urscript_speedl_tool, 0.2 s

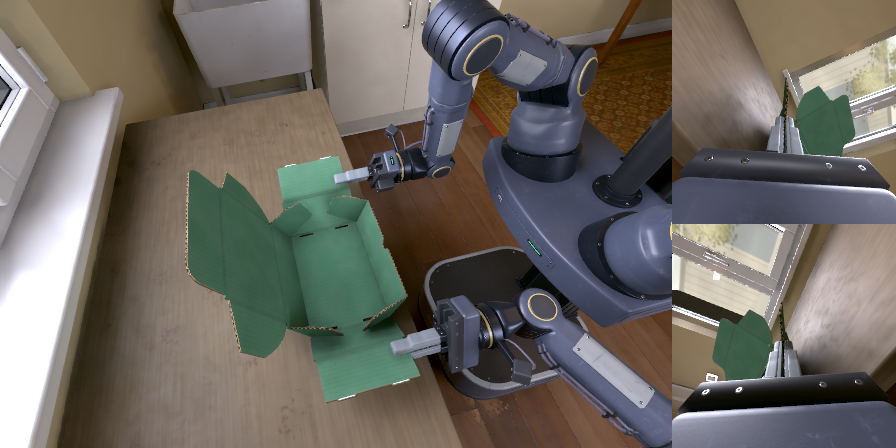R -20 544 518, -97 0 -24, -11 88 45, 2. L 71 544 153, -97 -1 -25, -11 -88 46, 2. Base. Camera 612, -4 81 59, 100 5 0

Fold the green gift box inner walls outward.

speedl(in_tool([-0.001, 0.018, 0.000, 0.00, 0.00, 0.68]), a=5) # right
rq_move(248) # right
speedl(in_tool([-0.001, -0.014, -0.001, 0.03, -0.01, -0.65]), a=5) # left
rq_move(248) # left
set_base([0.000, 0.000, 0.00])
